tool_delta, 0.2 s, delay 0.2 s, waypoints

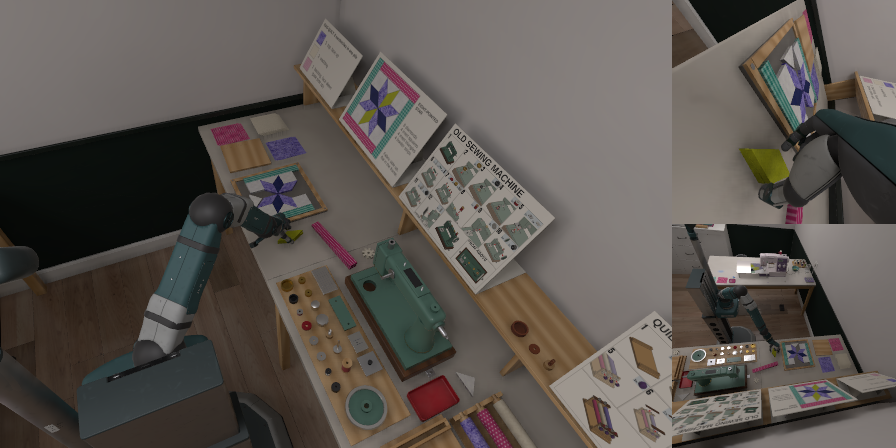R -88 1220 1010, 49 87 10, -19 0 98, 35, tips 15 12 124, 15 81 125, 6 44 75. Base. Camera 1247, 5 75 66, 100 -7 0

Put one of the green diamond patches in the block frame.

R501501502500500500499t500500500i500500500m500500500 B500500500
